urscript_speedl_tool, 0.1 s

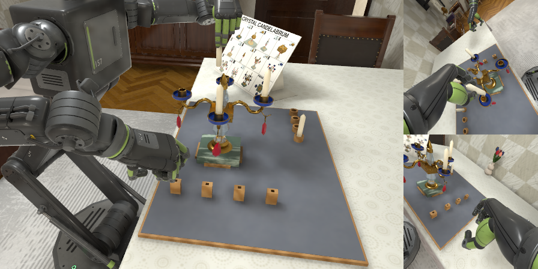R -77 398 476, 0 96 27, 95 -9 29, 26, tips 16 18 106, 16 75 107, 6 43 74, -10 40 66, -22 39 60. L 58 277 932, 0 100 0, -6 0 100, 9, tips 14 -34 124, 23 -60 125, 6 -56 125, -10 -43 56, -22 -41 51. Base. Camera 616, 1 54 84, 100 -1 0

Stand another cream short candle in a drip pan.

speedl(in_tool([-0.005, -0.001, 0.001, 0.00, 0.00, 0.00]), a=5) # right
rq_move(185) # right
set_thumb([0.000, 0.000, 0.000]) # right
set_index([0.000, 0.000, 0.000]) # right
set_middle([0.000, 0.000, 0.000]) # right
set_ring([0.000, 0.000, 0.000]) # right
set_little([0.000, 0.000, 0.000]) # right
speedl(in_tool([0.170, -0.108, 0.003, 0.07, 0.02, 0.65]), a=5) # left
rq_move(255) # left
set_thumb([0.000, 0.000, 0.000]) # left
set_index([0.000, 0.000, 0.000]) # left
set_middle([0.000, 0.000, 0.000]) # left
set_ring([0.000, 0.000, 0.000]) # left
set_little([0.000, 0.000, 0.000]) # left
set_base([0.000, 0.000, 0.00])
